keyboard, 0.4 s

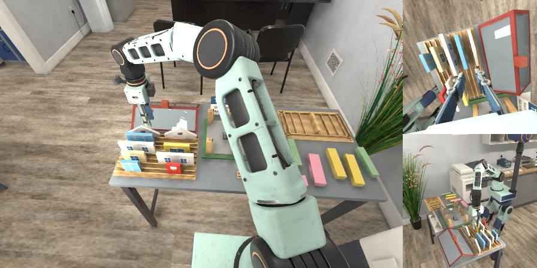R -212 567 534, 1 100 0, 7 0 100, 30. Base. Camera 729, 0 78 63, 100 0 0

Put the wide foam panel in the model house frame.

> a52 f45 s11
